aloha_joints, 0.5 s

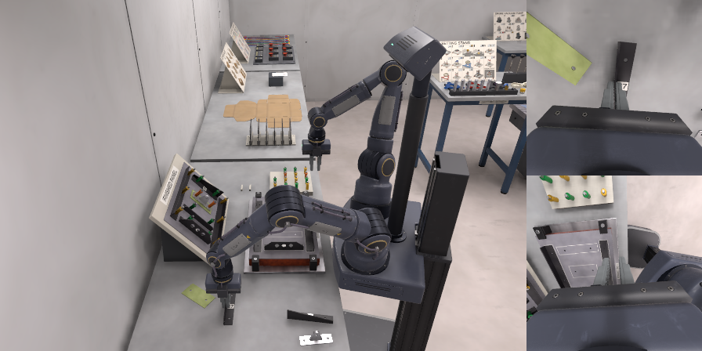R joints -48 -3 -42 128 -26 59 95, 302 -235 1072, 0 0 -100, -97 -26 0, 17. L joints 26 46 6 90 -37 42 -69, 488 364 868, 0 0 -100, -97 -26 0, 3. Torso joints 591. Base. Camera 78 1213 1966, 25 -80 -54, -96 -28 -3
[0.452, 0.809, 0.112, 1.575, -0.640, 0.732, -1.211, 0.02, -0.838, -0.051, -0.732, 2.229, -0.449, 1.035, 1.662, 0.16, 0.591, 0.000, 0.000, 0.000]

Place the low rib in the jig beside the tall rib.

[0.445, 0.757, 0.129, 1.585, -0.622, 0.778, -1.222, 0.00, -0.838, -0.051, -0.732, 2.230, -0.450, 1.035, 1.662, 0.16, 0.591, 0.000, 0.000, 0.000]
